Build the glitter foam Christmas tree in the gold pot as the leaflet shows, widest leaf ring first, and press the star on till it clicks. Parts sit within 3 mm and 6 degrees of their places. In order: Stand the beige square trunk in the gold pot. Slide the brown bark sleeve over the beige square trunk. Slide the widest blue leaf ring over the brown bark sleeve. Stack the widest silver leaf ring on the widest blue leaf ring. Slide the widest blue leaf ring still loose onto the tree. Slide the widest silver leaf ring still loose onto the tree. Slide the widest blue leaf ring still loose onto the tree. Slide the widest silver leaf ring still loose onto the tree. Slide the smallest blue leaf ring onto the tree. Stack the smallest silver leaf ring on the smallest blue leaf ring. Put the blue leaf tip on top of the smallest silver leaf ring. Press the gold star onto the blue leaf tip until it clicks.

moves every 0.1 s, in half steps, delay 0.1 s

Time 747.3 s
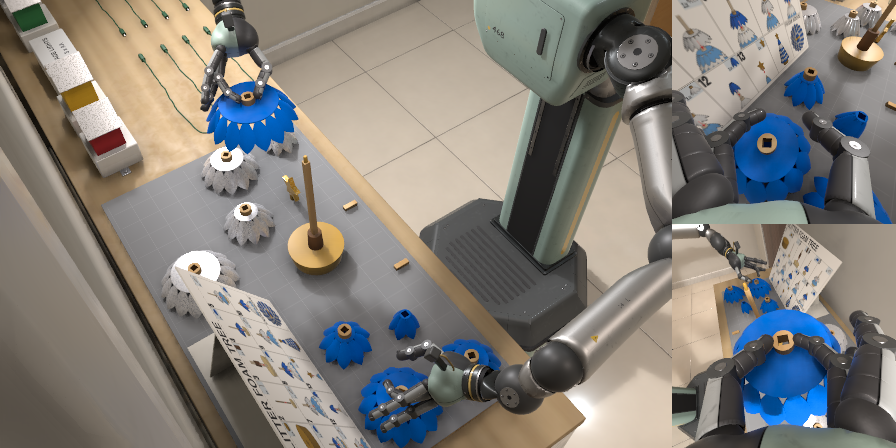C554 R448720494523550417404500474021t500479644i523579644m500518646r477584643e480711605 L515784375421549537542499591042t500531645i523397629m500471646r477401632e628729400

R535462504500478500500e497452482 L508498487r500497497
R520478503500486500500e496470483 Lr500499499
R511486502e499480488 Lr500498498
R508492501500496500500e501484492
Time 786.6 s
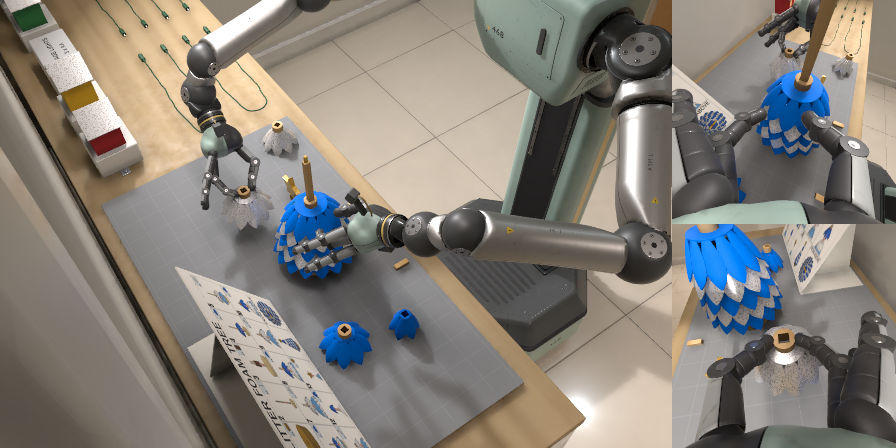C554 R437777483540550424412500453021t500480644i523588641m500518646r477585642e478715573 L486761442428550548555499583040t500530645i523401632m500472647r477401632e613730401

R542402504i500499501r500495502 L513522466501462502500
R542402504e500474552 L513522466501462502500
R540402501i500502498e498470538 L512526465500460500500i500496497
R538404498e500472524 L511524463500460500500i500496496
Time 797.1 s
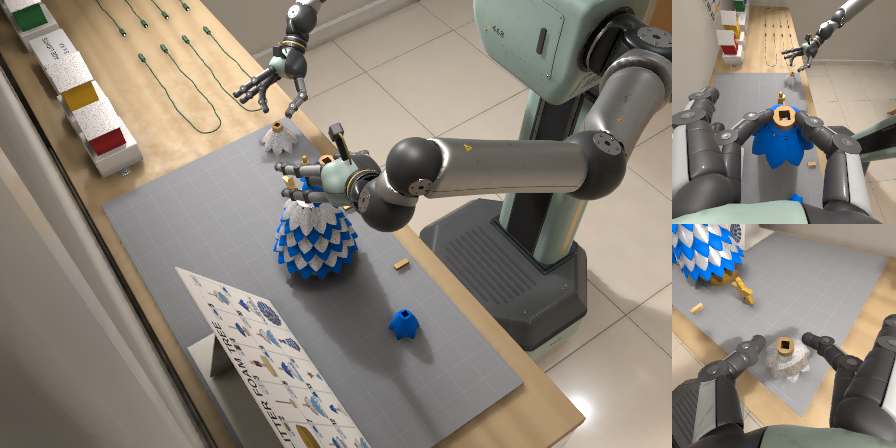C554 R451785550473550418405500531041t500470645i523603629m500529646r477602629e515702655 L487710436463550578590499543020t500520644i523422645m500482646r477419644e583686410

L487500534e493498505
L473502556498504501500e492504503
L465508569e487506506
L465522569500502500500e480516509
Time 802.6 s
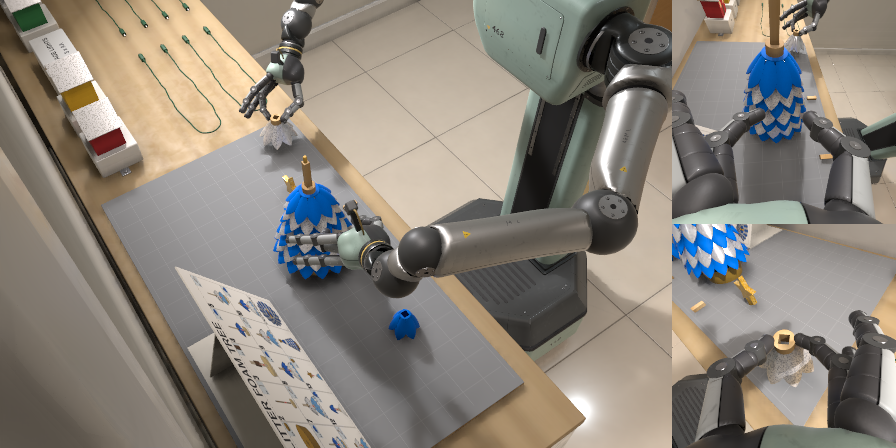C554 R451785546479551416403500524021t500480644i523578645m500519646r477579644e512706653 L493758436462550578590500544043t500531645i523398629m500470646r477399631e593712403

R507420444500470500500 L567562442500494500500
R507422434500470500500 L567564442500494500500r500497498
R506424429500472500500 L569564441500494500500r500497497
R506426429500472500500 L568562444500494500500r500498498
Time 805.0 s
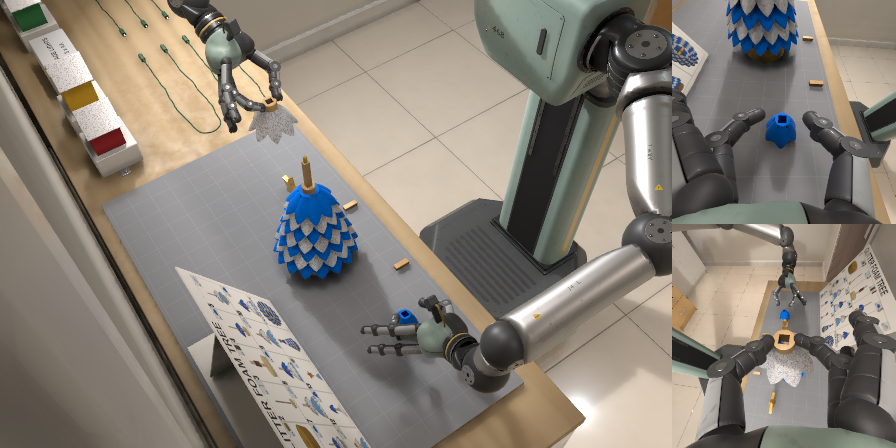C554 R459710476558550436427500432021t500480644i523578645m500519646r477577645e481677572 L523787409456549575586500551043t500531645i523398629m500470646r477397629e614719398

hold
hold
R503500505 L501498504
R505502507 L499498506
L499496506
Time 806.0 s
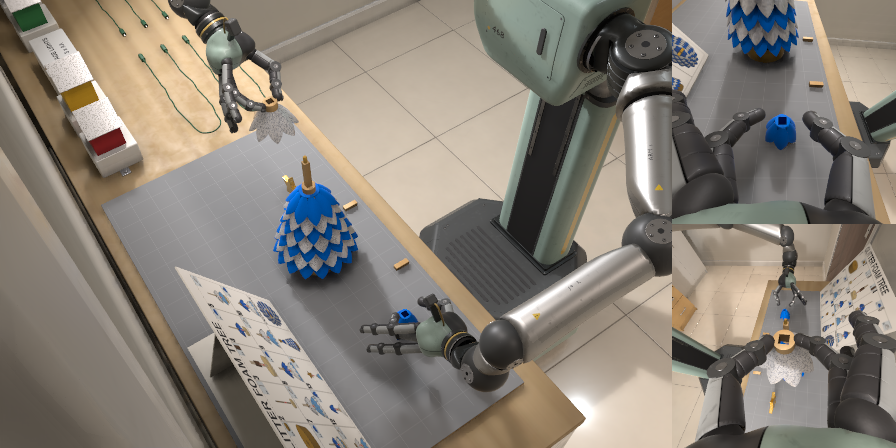C554 R459710476558550436426500432021t500480644i523578645m500519646r477577645e481678572 L523787409456549575586500551043t500531645i523398629m500470646r477397629e614719398

R544504459
R553510447
R553524447
R546536458
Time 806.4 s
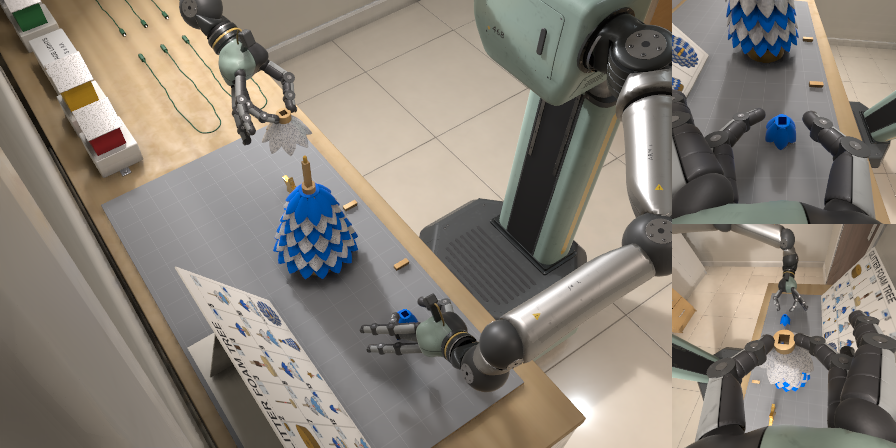C554 R468712466559551437427500432021t500480644i523578645m500519646r477577645e479685570 L523787409456549575586500551043t500531645i523398629m500470646r477397629e614719398

R530542474
R516542488 L501498504
R509540499
R507540503
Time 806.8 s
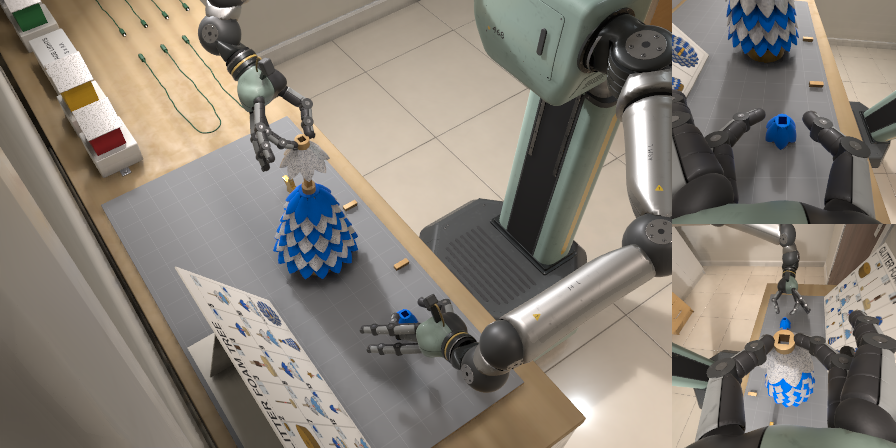C554 R474720460558551437426500432021t500480644i523578645m500519646r477577645e478691569 L522787409456549575586500551043t500531645i523398629m500470646r477397629e614719398

R502534503
R501530504
R501522504
R501516504
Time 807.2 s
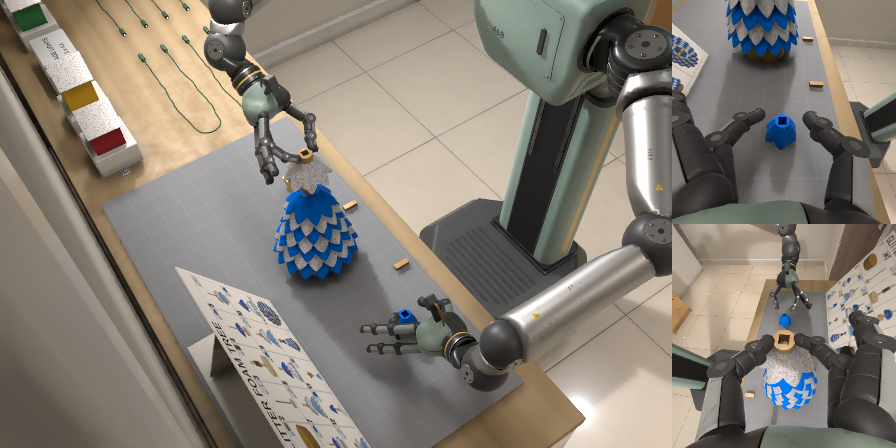C554 R474728460558550436427500432021t500480644i523578645m500519646r477577645e477697570 L522787409456549575586500551043t500531645i523398629m500470646r477397629e614719398

R502508503
hold
hold
hold
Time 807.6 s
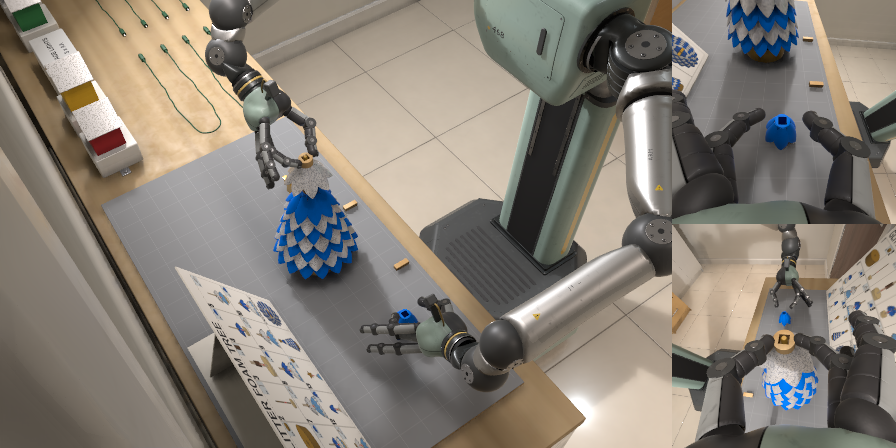C554 R474731460558550436426500432021t500480644i523578645m500519646r477577645e477698571 L523787409456549575586500551043t500531645i523398629m500470646r477397629e614719398

hold
hold
R500496503
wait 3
R502514503t500513495m500478491 L499504506
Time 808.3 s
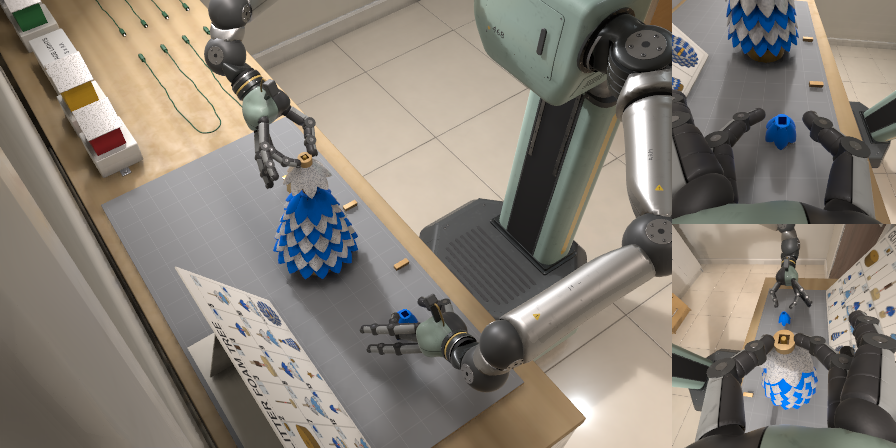C554 R474730460558550436426500432021t500480644i523578645m500519646r477577645e477698570 L523787409456549575586500551043t500531645i523398629m500470646r477397629e614719398

R504532502t500512496m500479492 L499514508
R504550502m500480492 L497524510
R504558502t500511496m500481492e499528498 L497530510
R502548503m500481493e499518498 L497532510
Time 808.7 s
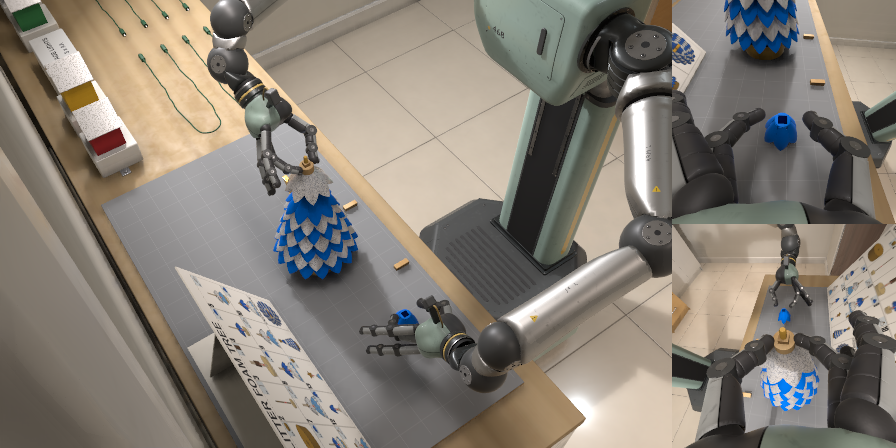C554 R474739460558550436427500432021t500480644i523578645m500518646r477577645e477703571 L522791410456549575586500551043t500531645i523398629m500470646r477397629e613722399

R503532505t500508497m500486495 L499528508t500498500m500502500
R503514505t500503499m500495498 L500518507t500495500m500505500
R501506504t500499500m500501500 L502510506t500491500m500508500
R497500507 L500502503t500489500m500510500
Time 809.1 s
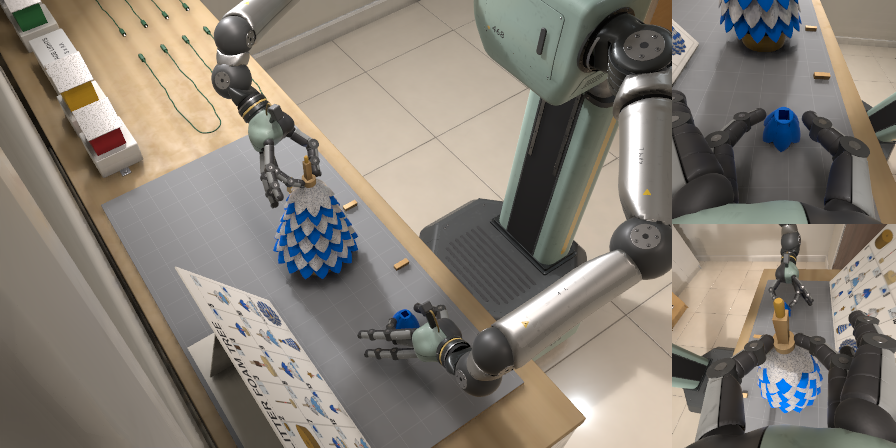C554 R474745460558550436427499432022t500479644i523578645m500519646r477577645e477705572 L521797411456549575586500551038t500529645i523398629m500473646r477397629e611724400

R493496510t500499500 Lt500488500m500511500
R482486523t500499500m500501500 L501498502t500498499m500503499
R472482537t500498500 Lt500496498i500503502m500508497r500503503
R469492549500504500500t500498500m500502500 Lt500493496i500506505m500514494r500506505
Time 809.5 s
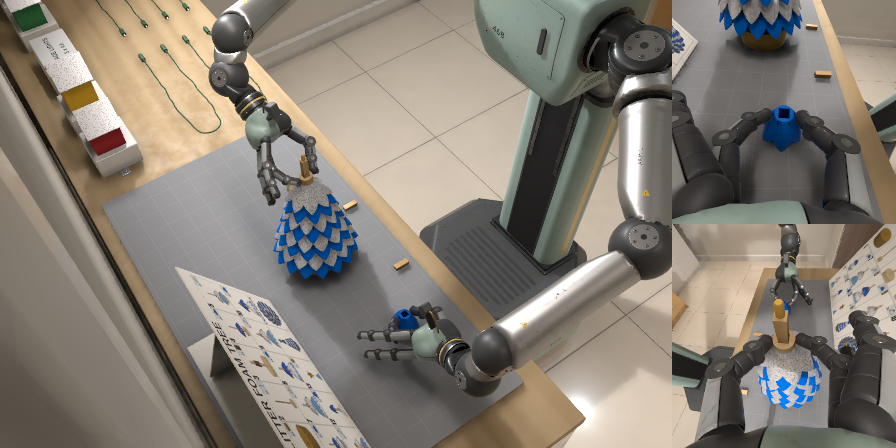C554 R472744462558550436426500432025t500478645i523578645m500521646r477577645e477703572 L521797411456549575586500551026t500522646i523398629m500479647r477397629e611724400

R471510555500506500500t500498500i500511494m500502500r500511494 Lt500490496i500506505m500515494r500506505
R478540562498508501500t500498500i500517491r500514492 L501490504t500489497i500506505m500516495r500506505
R485564565498512501500i500515491m500501500r500514492 L499478506i500506505m500516495r500506505
R488580570498514501500i500512491m500501500r500513491 L497454507t500489497i500507505r500506505
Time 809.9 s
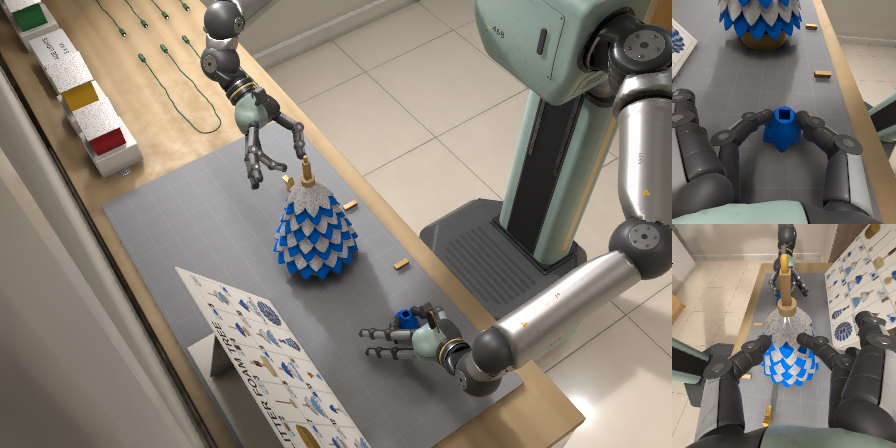C554 R466747474555550434424499435029t500476645i523588640m500523646r477585641e476705582 L521796411456549575586500551024t500522644i523404635m500480646r477403634e611724400

R491580567498514501500t500499500i500509493r500511492 L494434512i500507504m500517494r500506504
R493584569498514501500i500507494r500509493e519544575 L484418516i500506504
R491584567498514501500i500504497e520536569 L471408525t500489496i500507504r500503502e500466493
R491582563498514501500 L463404531i500507504r500504503
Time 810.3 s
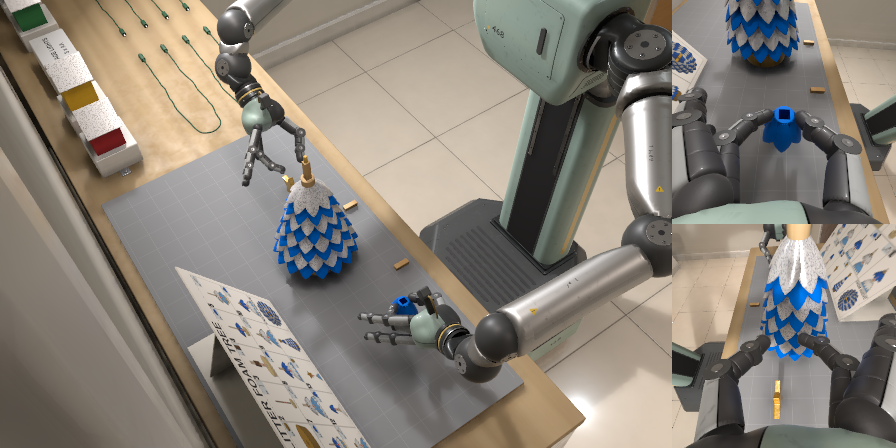C554 R463765488548550428417498444031t500475645i523602630m500524646r477600631e479717600 L519784413455550575586500551023t500521645i523412640m500480646r477411640e615720398

R491570556498514501500i500503497r500501499 L459404536i500504502
R493552542500510503500i500501499 L458406537i500503501r500501501
R495534528500506503500i500501499 L456406539i500502501r500498499
R499516513i500502498 L458406537i500503501
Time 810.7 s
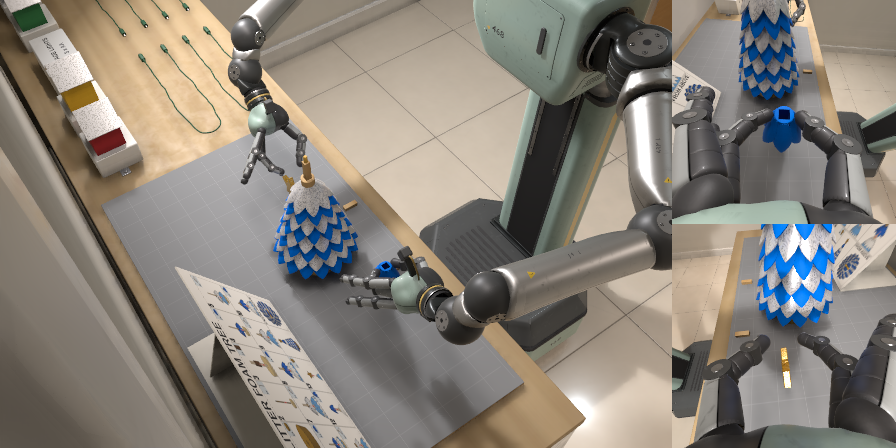C554 R461781500539550423412496452031t500475645i523601631m500524646r477602629e484723613 L509760421456550574586500551023t500521645i523419644m500480646r477413642e612712398

L458406535
L457404536
L457406540e456462507
L456404541e453458514
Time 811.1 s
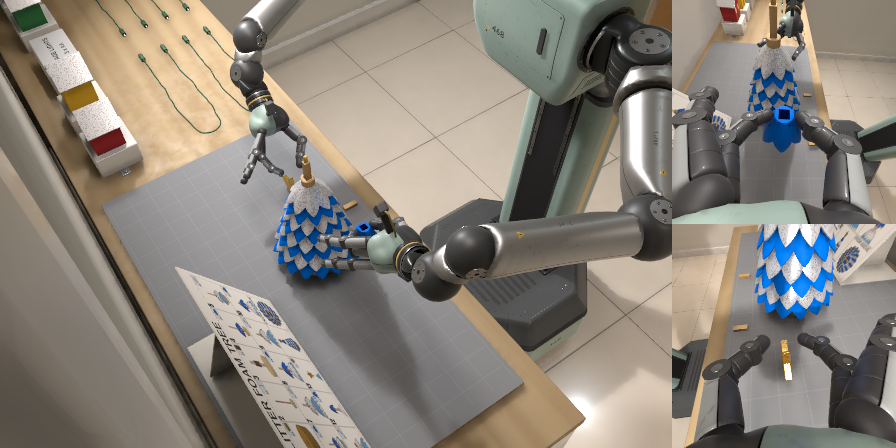C554 R460783501539550423412496453031t500475645i523601631m500524646r477602629e484724613 L501743428456550575586500551023t500521645i523422645m500480646r477411640e607708398

L457404540e450458516
L461410538e451456518
L466418534e455456520
L477440523e464470516
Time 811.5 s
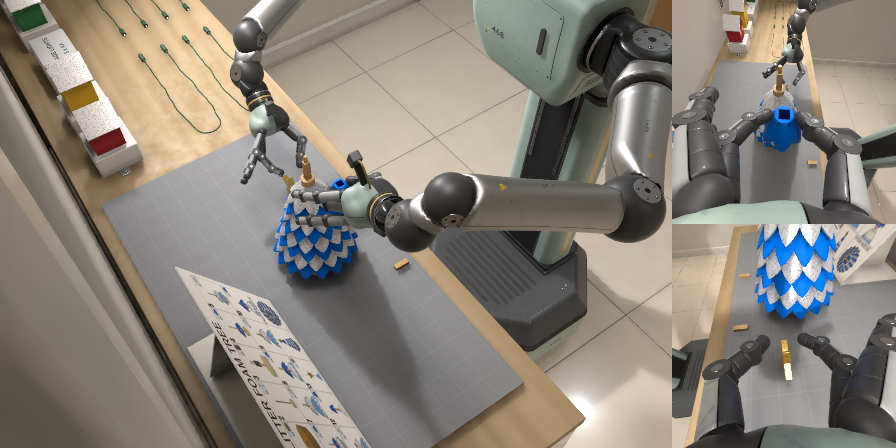C554 R460782501539550423412496453031t500475645i523601631m500524646r477602629e484723613 L490720438456550575586500551023t500521645i523422645m500480646r477411640e595696402

L489466513
L495480506
L498486504
L500492503
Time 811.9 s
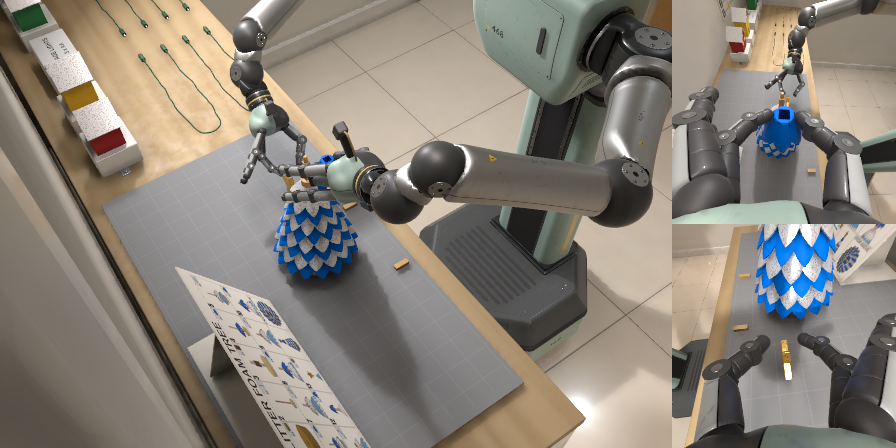C554 R460782501539550423412496453031t500475645i523601631m500524646r477602629e484724613 L487713440456550575586500551023t500521645i523422645m500480646r477411640e592694404

hold
hold
hold
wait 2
L504500499
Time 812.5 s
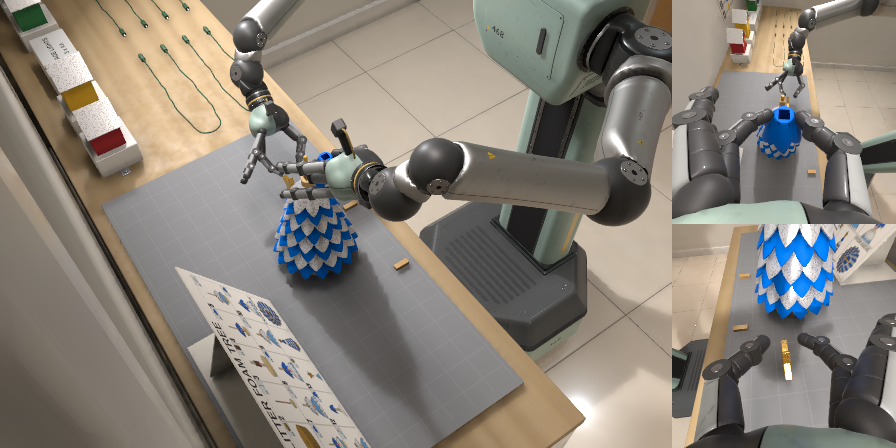C554 R460782501539550423412496453031t500475645i523601631m500524646r477602629e484724613 L487713441456550575586500551023t500521645i523422645m500480646r477411640e592694404

R502498499 L506500498
hold
hold
hold
R503498500 L494498516
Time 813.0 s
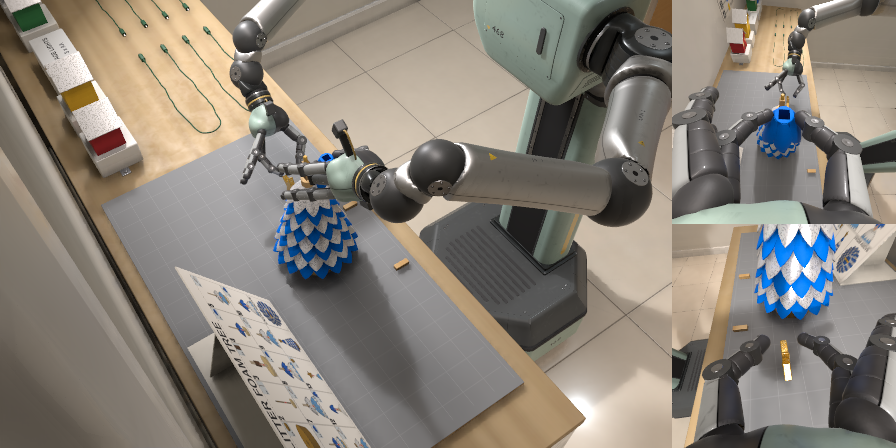C554 R460782501539550423412496453031t500475645i523601631m500524646r477602629e484724613 L487713440456550575586500551023t500521645i523422645m500480646r477411640e593694404

L486498535
L470498558
L459500571
L462510567
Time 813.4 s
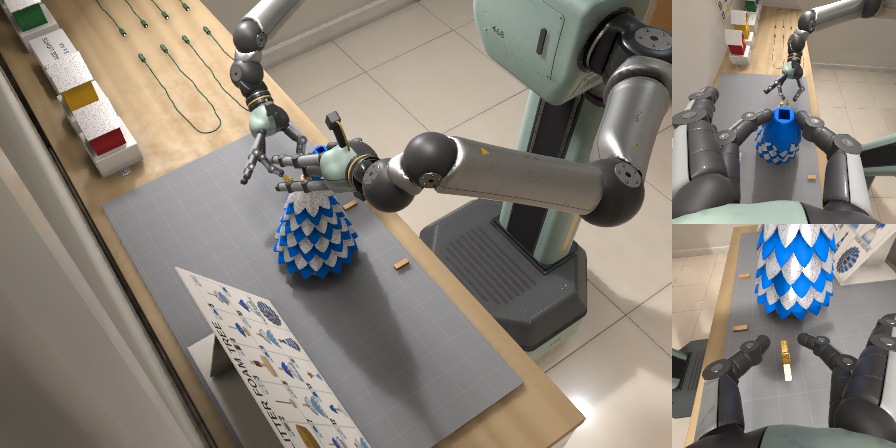C554 R461782501539550423412496453031t500475645i523601631m500524646r477602629e484724613 L483713447456550575586500551023t500521644i523422645m500480646r477411640e589695405

L473522549
L487530526
L497536510
L501538502e503514498
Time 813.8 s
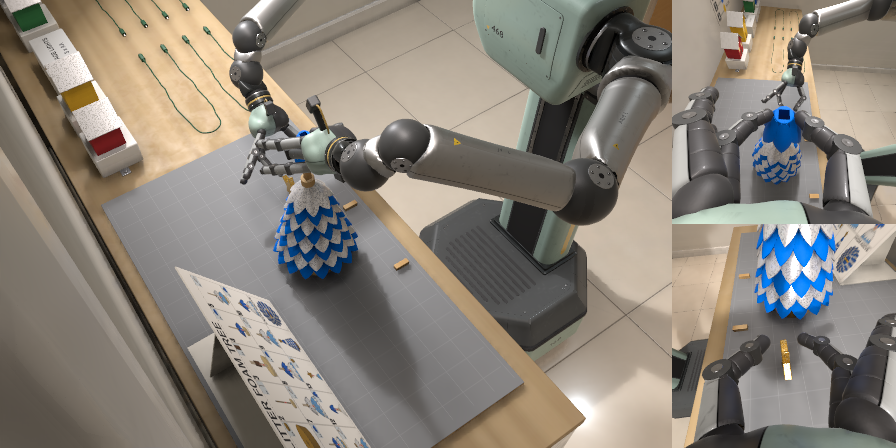C554 R460783501539550423412496453031t500475645i523601631m500524646r477602629e484724613 L476717458456550575586499551023t500521644i523422645m500480646r477411640e583699408

L503536498e503514498
L504526499
L503516500
L503506500
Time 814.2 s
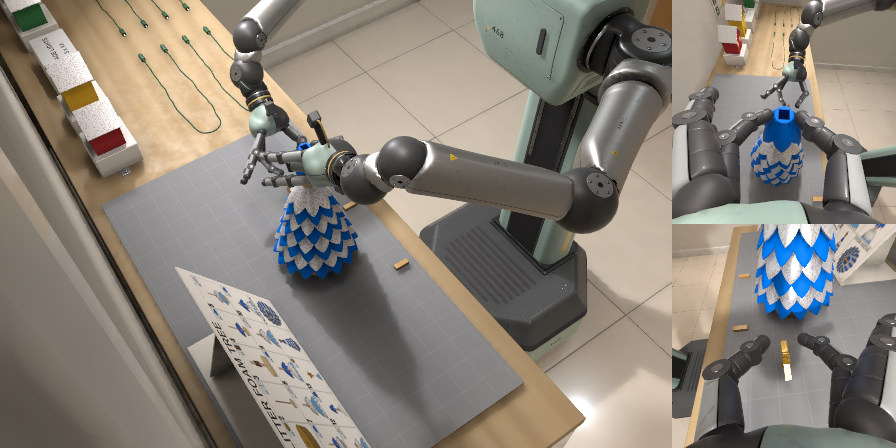C554 R460783501539550423412496453031t500475645i523601631m500524646r477602629e484724613 L476725458456550575586500551023t500521644i523422645m500480646r477411640e584703407

hold
hold
R503506500 L503510500t500486495i500501500m500522491
R503514500 L503524500m500523490
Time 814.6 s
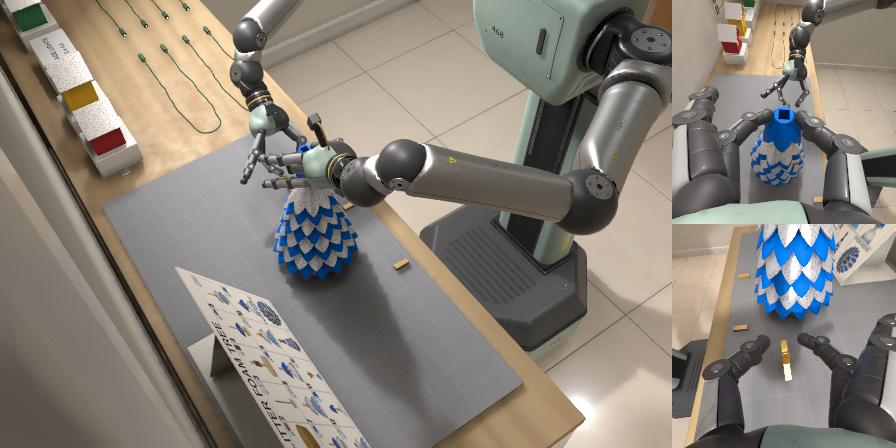C554 R460782501539550423412496453031t500475645i523601631m500524646r477602629e484724613 L476726458456550575586500551023t500521644i523422645m500480646r477411640e584703407

R501528502 L503536500t500485495m500524490
R500538503500498500500 L503536500t500488496m500518493
R500546503 L503530500t500496499m500506498
R500546503 L503516500t500501500m500499500
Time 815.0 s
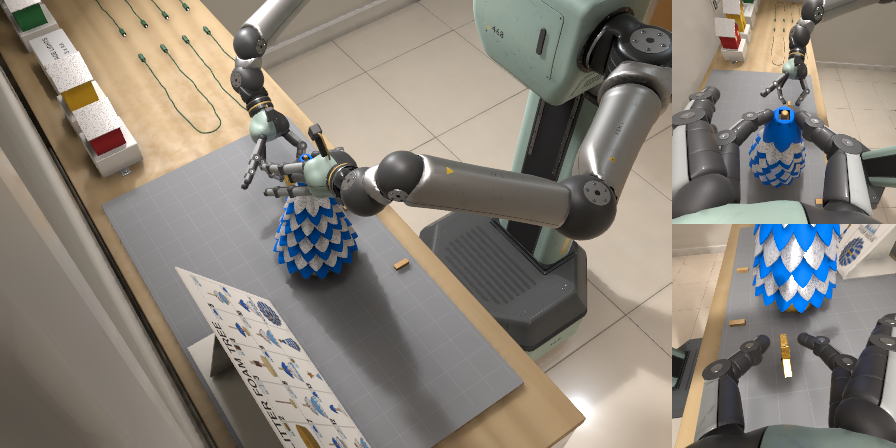C554 R460790502540550423412496452031t500475645i523601631m500524646r477602629e484727610 L476734458456550575586500551023t500521645i523423645m500481646r477411640e585708407

R500540503
R501532502500498500500t500501500i500502498m500499500 L504498499t500501500
R503522500t500504500m500496500 L507496493t500501500m500499500
R502512499 L513490484t500503500m500498500
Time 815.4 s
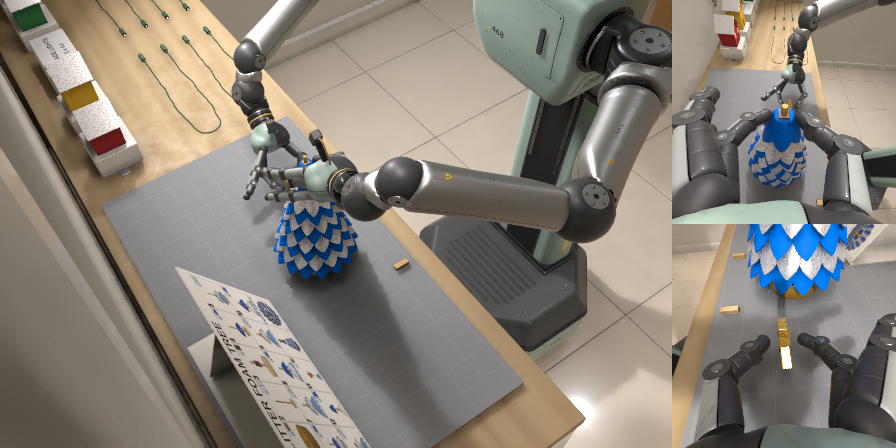C554 R460798502541550423413496451031t500475645i523601631m500523646r477602629e484730607 L476735458456550575586500551027t500523645i523423645m500478646r477411640e585708407

Rt500504500i500502498m500496500 L524482471t500508500i500491496m500493500r500495497
R503498500t500504500m500496500 L533476457t500509500i500484491m500491500r500493495
Rt500504500m500496500 L543478443m500493500r500491493
Rt500504500m500496500 L549482431i500487492
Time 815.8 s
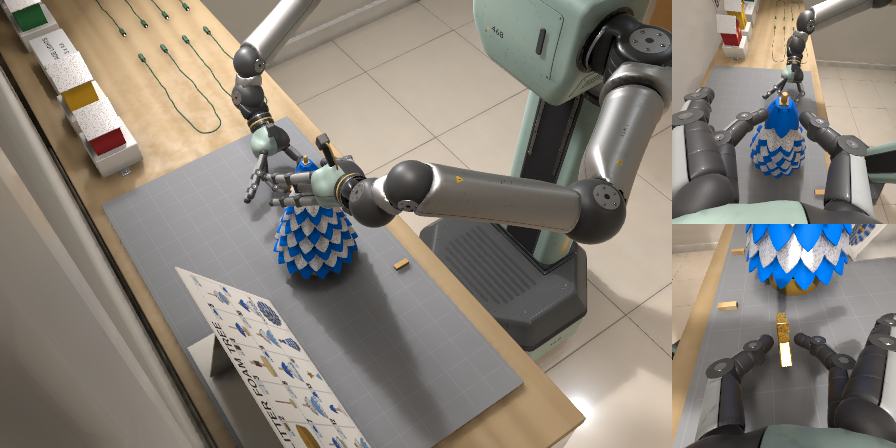C554 R460799502541550423413496451022t500479645i523600631m500519646r477602629e484730607 L480732452455550575586500551038t500529645i523415641m500473646r477408638e589706405

Rt500504500m500496500 L554490425i500491494r500493494e540474487
R503496500t500504500m500496500 L556496421i500492494r500493494
R503490500t500504500m500496500 L553494423i500496496
R503478500t500504500m500496500 L549494431
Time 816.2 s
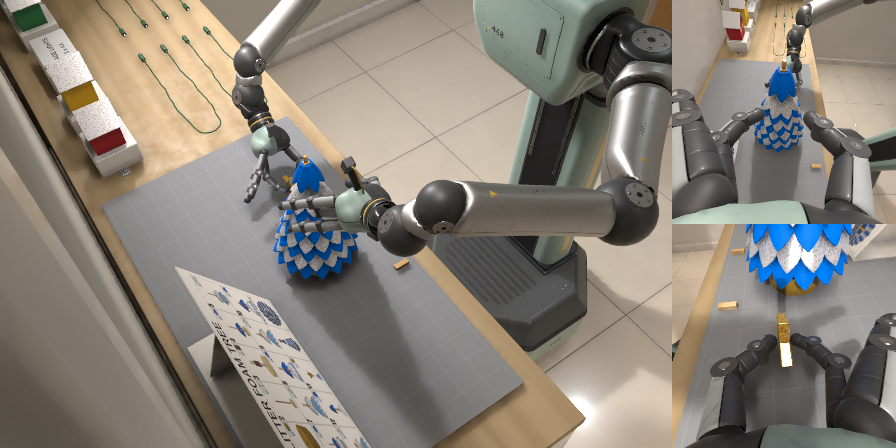C554 R460799502541550423413496451013t500483645i523600631m500514646r477602629e484730607 L491730435455549575586500551045t500532645i523401633m500469646r477402633e598702401

R503454498t500504500m500496500e496478508 L537494449i500496497
R505430494t500502499i500502498m500495498e496472512 L526496467i500498498
R513410484t500508496i500499500m500486493r500496504e495470511 L515498487i500496497
R519402472t500513493i500496503m500478488r500494505e496470505
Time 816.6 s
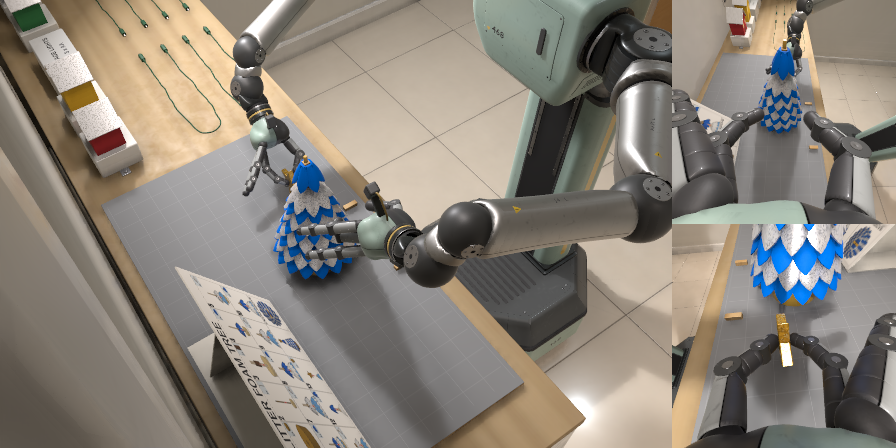C554 R460790501540550423413496452009t500486645i523600632m500512647r477602629e484726610 L498729423455549575586500551046t500532645i523399631m500469646r477398629e602698400

R521400463t500514493i500495504m500478489r500494505e491470494 Li500499499
R524398458t500514494i500496503r500494505
R526398457i500497502r500494505
R524400458i500498501r500493505 Li500498498
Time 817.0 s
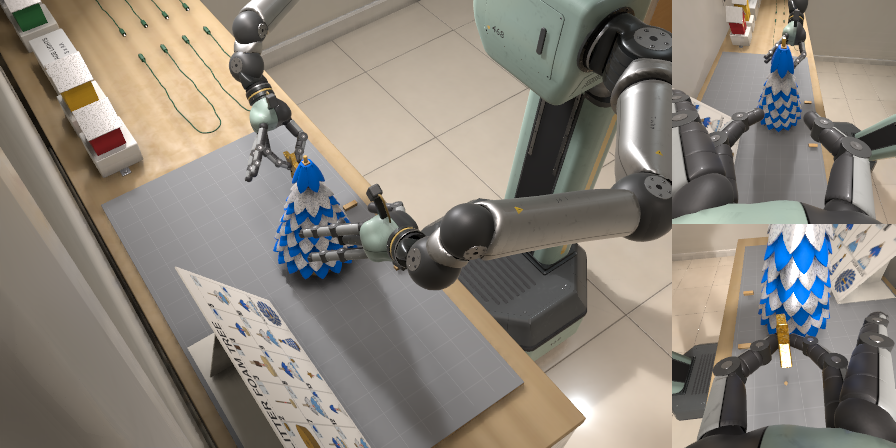C554 R465766492540550423413496451006t500487644i523591639m500511645r477596635e482718610 L499729422456549575586500551046t500532645i523399631m500469646r477398629e602698400

R524398458i500499500 Li500497497
R524396458
R526398457i500503498r500496502e487464465
R528398456e489462461
